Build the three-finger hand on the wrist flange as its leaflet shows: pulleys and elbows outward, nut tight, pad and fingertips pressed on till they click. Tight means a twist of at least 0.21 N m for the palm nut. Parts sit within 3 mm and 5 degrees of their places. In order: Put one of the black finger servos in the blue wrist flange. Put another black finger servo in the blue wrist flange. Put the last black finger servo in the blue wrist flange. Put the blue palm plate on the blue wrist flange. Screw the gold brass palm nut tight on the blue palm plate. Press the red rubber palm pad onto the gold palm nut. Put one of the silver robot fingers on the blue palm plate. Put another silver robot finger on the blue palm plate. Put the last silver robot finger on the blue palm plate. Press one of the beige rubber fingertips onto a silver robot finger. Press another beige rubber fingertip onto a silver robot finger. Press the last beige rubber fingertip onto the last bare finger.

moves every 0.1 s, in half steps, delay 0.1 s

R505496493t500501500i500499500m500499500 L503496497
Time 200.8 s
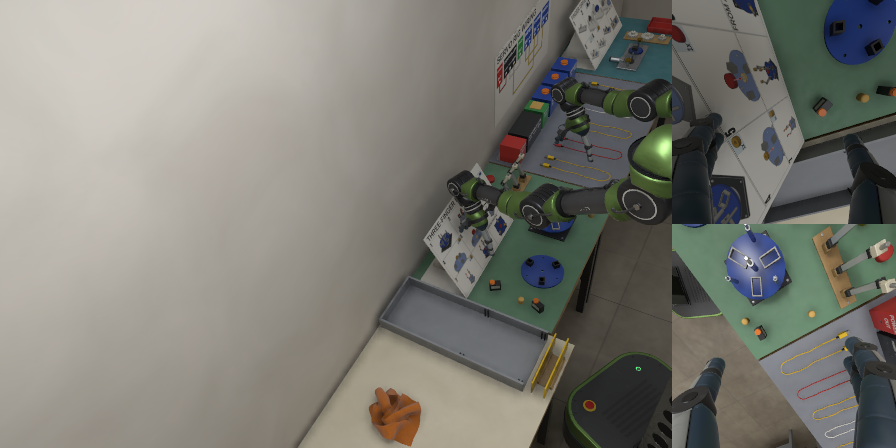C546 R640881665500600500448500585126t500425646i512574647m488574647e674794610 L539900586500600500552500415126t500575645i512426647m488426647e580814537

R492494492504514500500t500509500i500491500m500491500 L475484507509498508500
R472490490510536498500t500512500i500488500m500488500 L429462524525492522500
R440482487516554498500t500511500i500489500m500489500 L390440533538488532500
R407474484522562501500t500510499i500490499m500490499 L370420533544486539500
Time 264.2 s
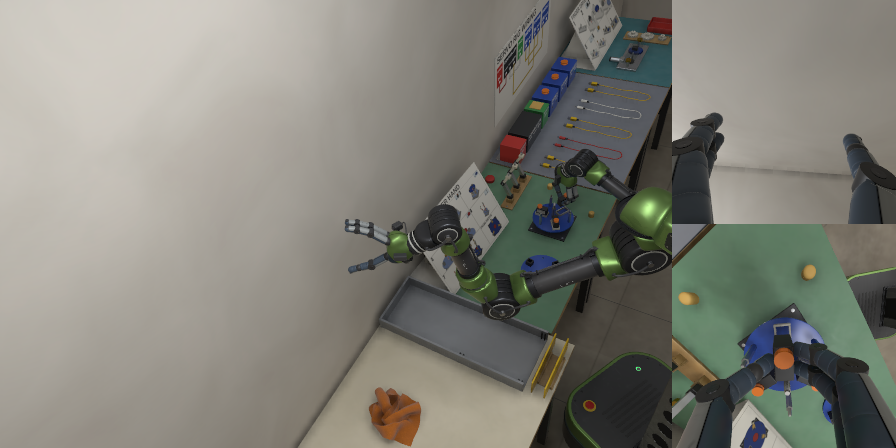C546 R626919638500600498546498411015t500483645i512516646m488515647e693884564 L449770483401488503487598487126t500575645i512426647m488426646e540839482

R503536497500498500500
R503520497
hold
R503504497
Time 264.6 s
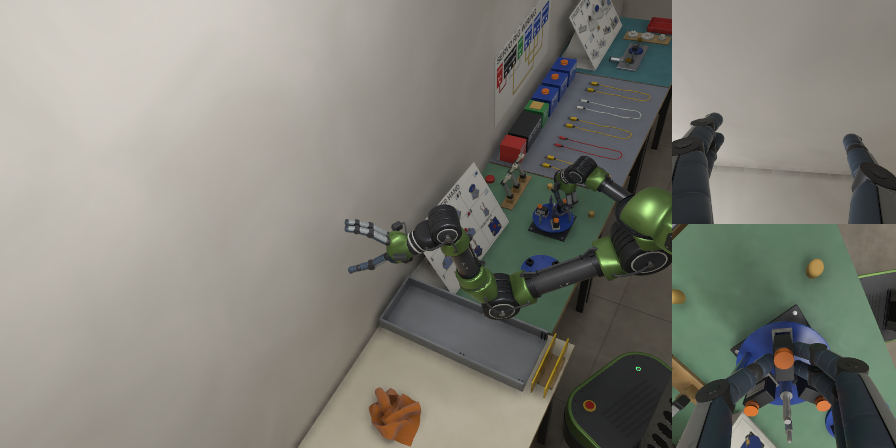C546 R627925638501600498547498412015t500483645i512516646m488515647e694885563 L449770483401488503487598487126t500575645i512426647m488426646e540839482

hold
R503500499
hold
hold
R502500501497498501500
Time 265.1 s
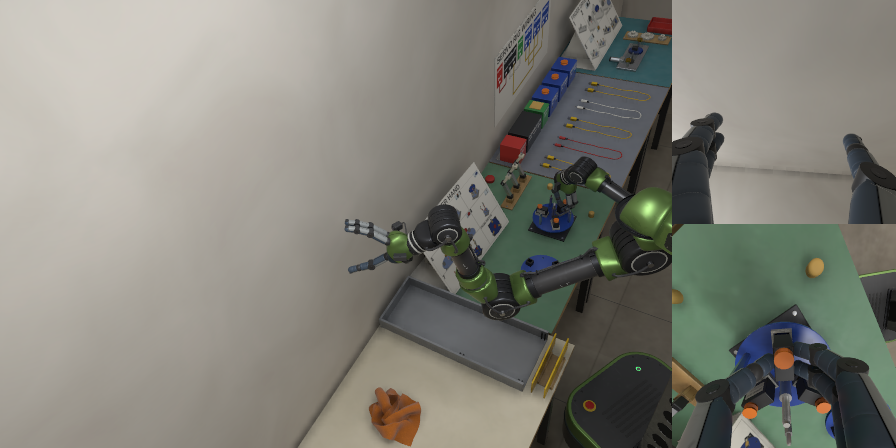C546 R627926638501600498547498412015t500483645i512516646m488515647e695885563 L449770483401488503487598487126t500575645i512426647m488426646e540839482

R502502501497496501500
R502504501497496501500
R503508499
R503512499
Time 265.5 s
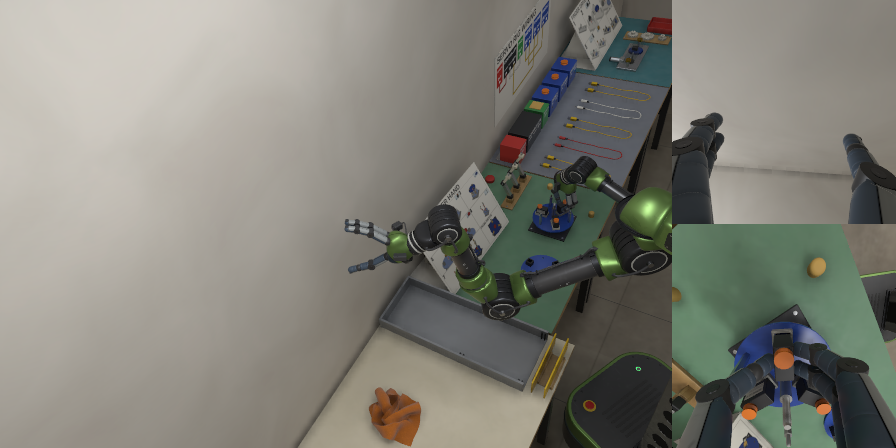C546 R627927638500600497548497412015t500483645i512516646m488515647e694885563 L449770483401488503487598487126t500575645i512426647m488426646e540839482

R503516499
R503514499
R503512499
hold
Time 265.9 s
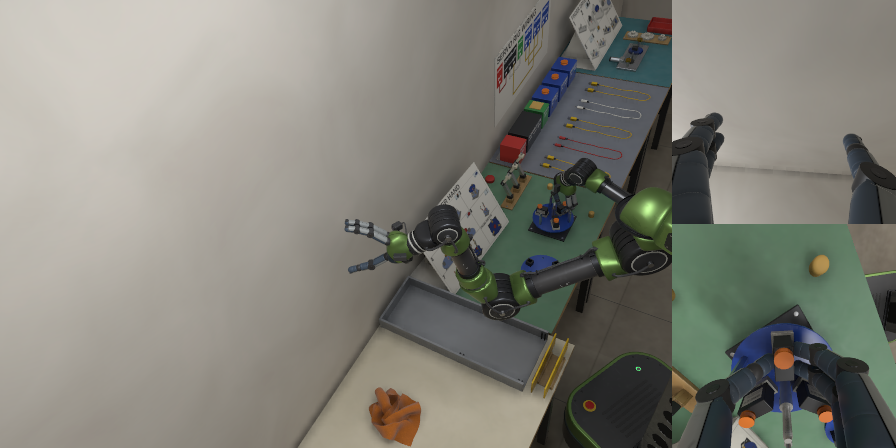C546 R627929638500600497548497413015t500483645i512516646m488515647e695885563 L449770483401488503487598487126t500575645i512426647m488426646e540839482

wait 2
R503502499t500504499i500496499m500494498
Rt500501500i500500501m500500501
Rt500499500i500502500m500502500
Rt500497500i500503500m500503500
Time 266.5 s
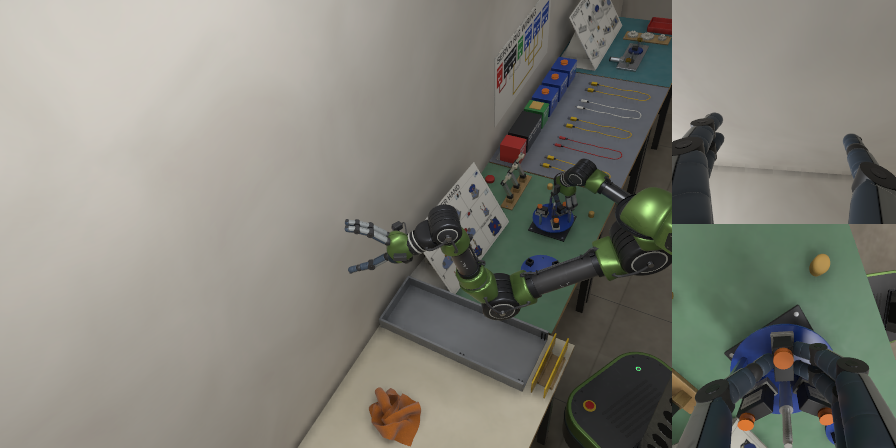C546 R627930638500600497548497413017t500482645i512517647m488516648e695885563 L449770483401487503487598487126t500575645i512426647m488426646e540839482

Rt500496499i500504499m500504499
Rt500492500i500507500m500510500
Rt500491500m500511499
Rt500491501m500512500
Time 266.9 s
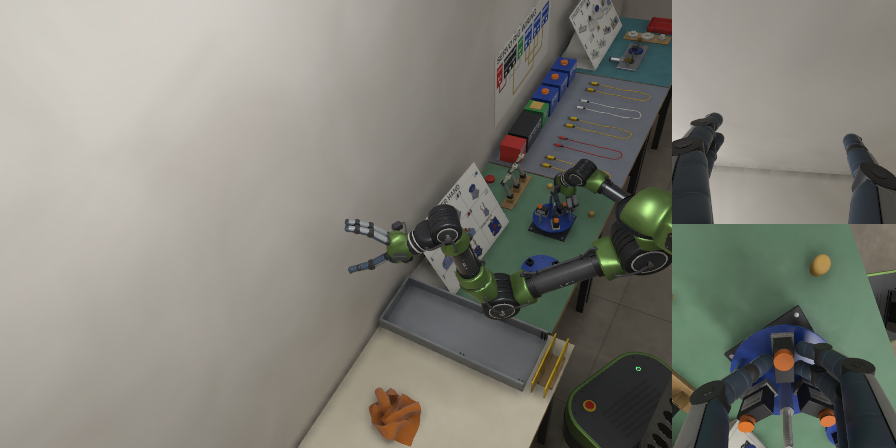C546 R627930638500600497548497412025t500478645i512522646m488518647e695885563 L449770483401488503487598487126t500575645i512426647m488426646e540839482

Rt500492501m500512500
Rm500513501
R500500496500498500500t500493501m500514501
Rm500514501
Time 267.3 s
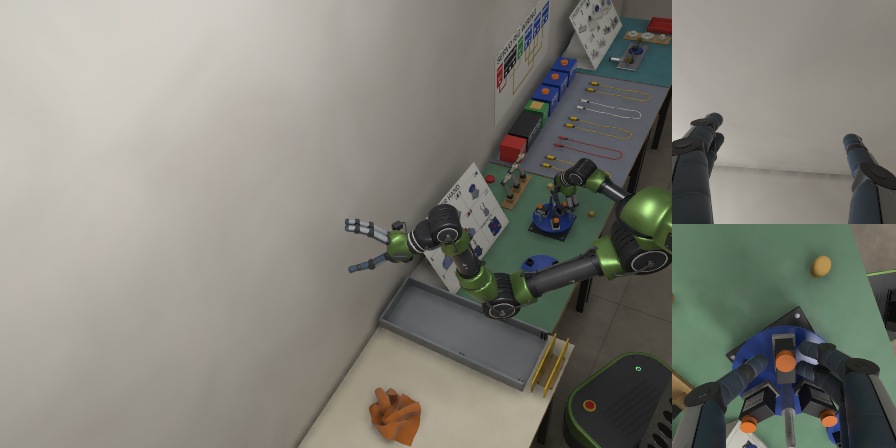C546 R627930639500600496548497412032t500473645i512525647m488520645e695885563 L450770483401487503487598487126t500575645i512426647m488426646e540839482

Rm500515501
Rm500515501
hold
Rm500515501
R500494491
R500464491t500501500i500499500m500505501
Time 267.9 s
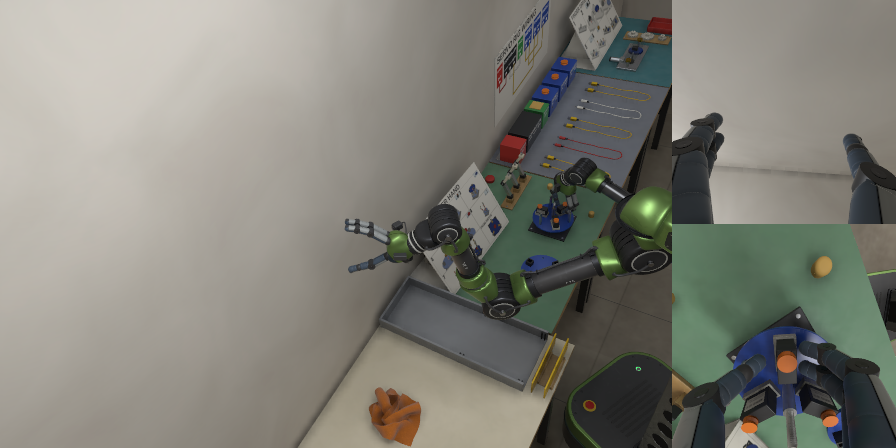C546 R627930639500600496548497412035t500471646i512525647m488523646e695885563 L449770483401487503487598487126t500575645i512426647m488426646e540839482

R498426488501502498500t500505499i500497499m500500501
R490388474503510499500t500510497i500494498m500496499
R482372457503518499500t500511497i500493498m500492498
R468386427501528498500t500498501i500503501m500502501
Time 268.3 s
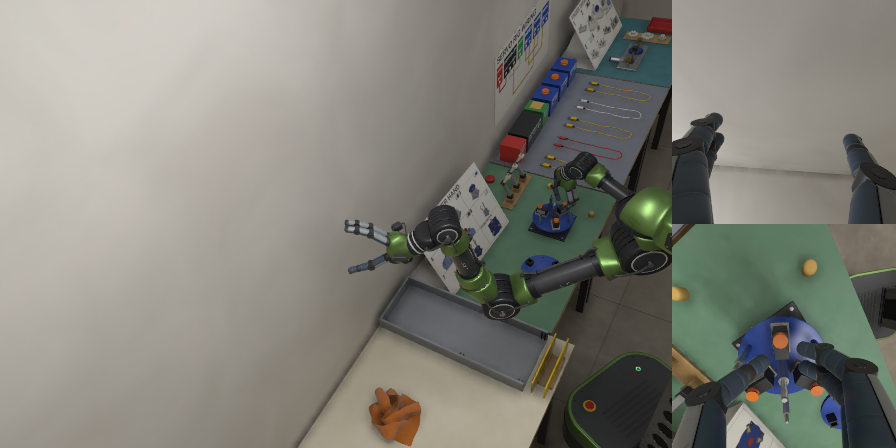C546 R626918636500600497546497411027t500477644i512521645m488522646e693885564 L449770482401488503487598487126t500575645i512426647m488426646e540839482

R456412400501534498500
R444446378501536498500t500494502
R439474365501536498500m500502500
R437500359501536498500
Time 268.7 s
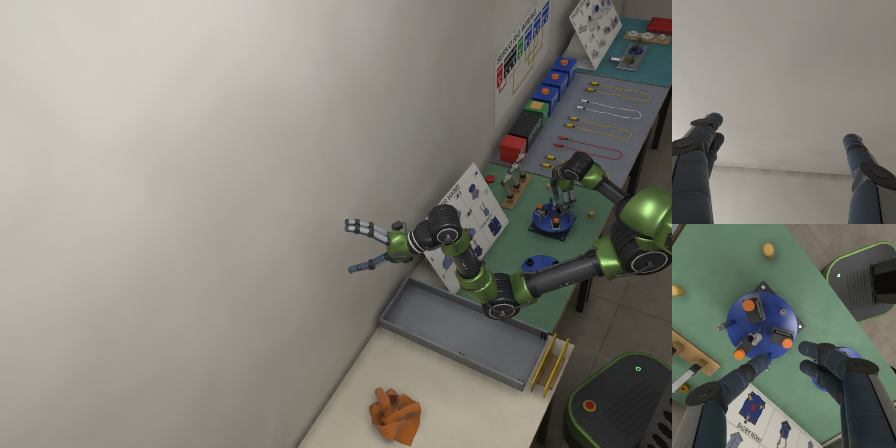C546 R618904620500600498529498404033t500474645i512524647m488525647e688884560 L449770483401487503487598487126t500575645i512426647m488426646e540839482

R437520359500536500500
R438536362502534501500
R439546365502532501500
R439554369502532501500
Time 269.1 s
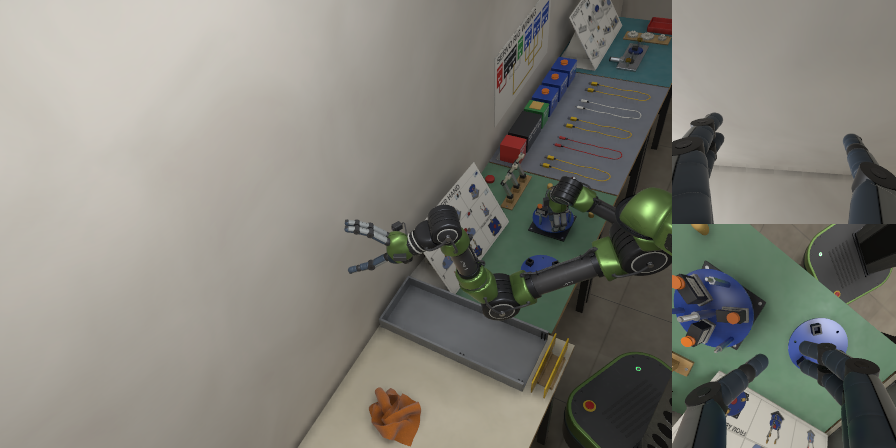C546 R607908597500600499509499400033t500474645i512525647m488525647e684884553 L449770482401488503487598487126t500575645i512426647m488426646e540839482

R440562372500532500500
R443572375500534500500
R449580382500534500500
R459580404502532501500
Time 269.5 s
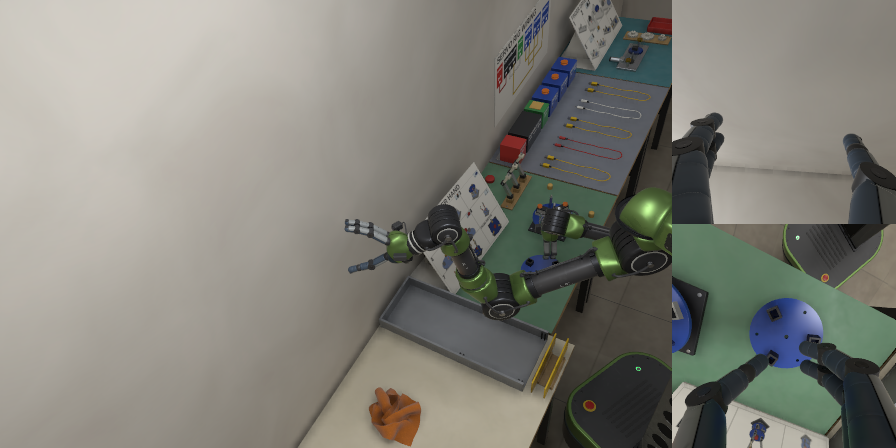C546 R597919576500600499490499401033t500474645i512525647m488525647e679883546 L449770483401488503487598487126t500575645i512426647m488426646e540839482

R470576428502528501500
R483560458500520500500
R494540480
R501520494
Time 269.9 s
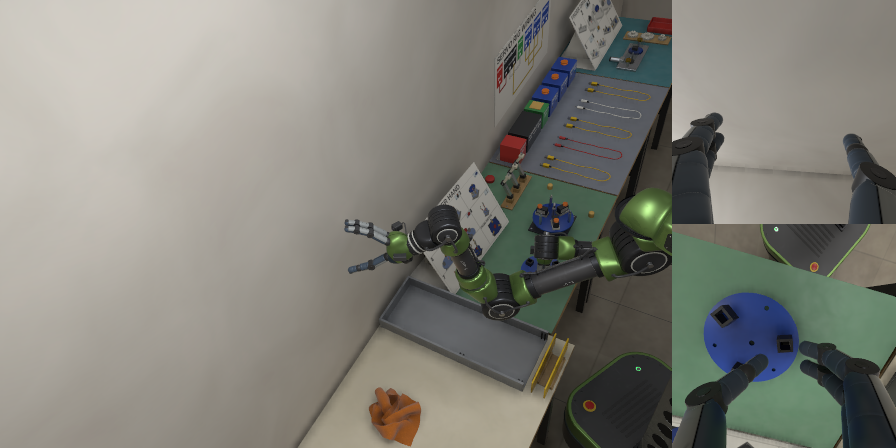C546 R592931565501600500475501403033t500474645i512525647m488525647e674880542 L449770483401488503487598487126t500575645i512426647m488426646e540839482

R503508499499502502500
hold
hold
hold
